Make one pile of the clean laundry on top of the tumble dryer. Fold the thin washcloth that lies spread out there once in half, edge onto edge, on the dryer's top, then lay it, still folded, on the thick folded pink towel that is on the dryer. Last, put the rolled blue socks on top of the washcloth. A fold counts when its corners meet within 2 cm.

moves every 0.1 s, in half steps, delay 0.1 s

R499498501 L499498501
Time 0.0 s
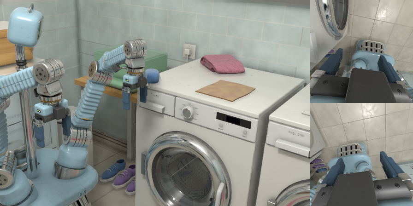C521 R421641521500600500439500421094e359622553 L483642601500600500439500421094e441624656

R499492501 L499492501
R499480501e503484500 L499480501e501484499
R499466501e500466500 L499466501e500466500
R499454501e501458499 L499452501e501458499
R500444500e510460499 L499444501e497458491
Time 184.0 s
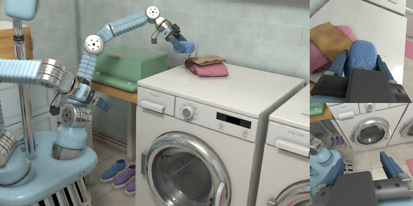C521 R453618544547564561579500439094e357598546 L543602691573562471464500407070e430600687

L571496548500442494497
L570498547500442494497
L569500550502440493497
L569502550502440493497
L567504547502446496497
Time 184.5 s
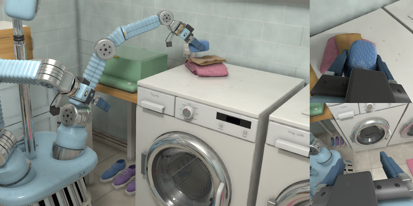C521 R453618544547564561579500439094e357598546 L562603703579559513516500401070e444602677

L553518535500460500497
L536530524500476503497
L519530515498488504497
L511528509498496504500
L507526504497498506500
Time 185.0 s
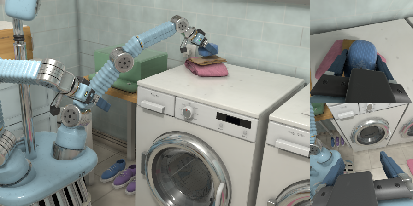C521 R453618544547564561579500439094e357598546 L573610710572561533542500409070e464612670

L506524503497500506500
L503516503
hold
hold
hold
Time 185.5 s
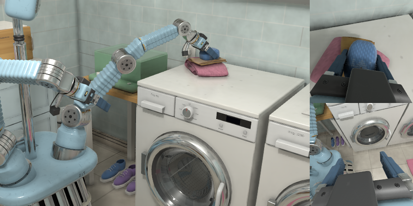C521 R453618544547564561579500439094e357598546 L575615711570564532542500409070e466614670

hold
hold
hold
L496494498
hold
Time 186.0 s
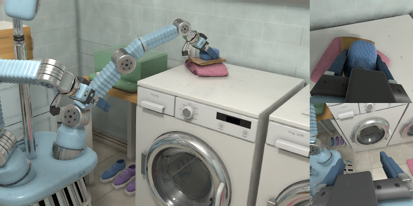C521 R453618544547564561579500439094e357598546 L575615711570564532542500409070e466614670

hold
hold
L499500499499500501500
L500504497500500503510
L500502497500500500504
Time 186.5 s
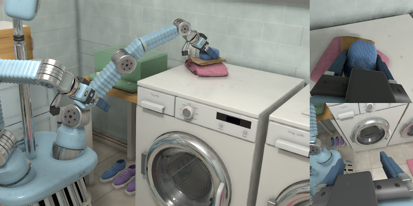C521 R453618544547564561579500439094e357598546 L575615711570564532542500409071e466614670

L499498499500500500505
hold
L497498500
hold
L497496500500500500507
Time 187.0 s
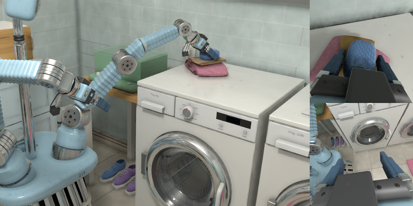C521 R453618544547564561579500439094e357598546 L575616711569565532542500409083e467614670

hold
L496492498
L480474491
L465456484501500499503
L450444479500502500500
